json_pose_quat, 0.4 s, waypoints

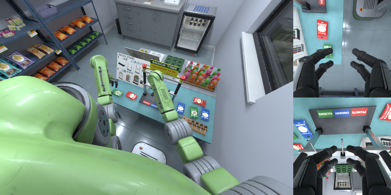R 573 132 255, 40 -2 -92, 3 100 -1, 21, tips 18 -19 146, 18 19 146, -18 19 147, -18 -19 147. L 404 464 288, 0 0 -100, -100 0 0, 45, tips 18 31 146, 18 -30 146, -18 -30 146, -18 30 146. Base. Camera 95 30 917, 47 20 -86, 40 -92 0
{"right": {"position": [0.573, 0.132, 0.255], "rotation": [0.204, 0.012, 0.979, -0.009], "gripper": 0.021, "thumb": [0.018, -0.019, 0.146], "index": [0.018, 0.019, 0.146], "middle": [-0.018, 0.019, 0.147], "ring": [-0.018, -0.019, 0.147]}, "left": {"position": [0.404, 0.464, 0.288], "rotation": [0.000, -0.708, 0.706, -0.001], "gripper": 0.045, "thumb": [0.018, 0.031, 0.146], "index": [0.018, -0.030, 0.146], "middle": [-0.018, -0.030, 0.146], "ring": [-0.018, 0.030, 0.146]}, "base": [0.000, 0.000, 0.000]}

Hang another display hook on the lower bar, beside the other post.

{"right": {"position": [0.510, -0.004, 0.243], "rotation": [0.207, 0.014, 0.978, -0.013], "gripper": 0.022, "ring": [-0.018, -0.020, 0.147]}, "left": {"position": [0.404, 0.463, 0.288], "rotation": [0.000, -0.708, 0.706, 0.000], "ring": [-0.018, 0.029, 0.146]}}
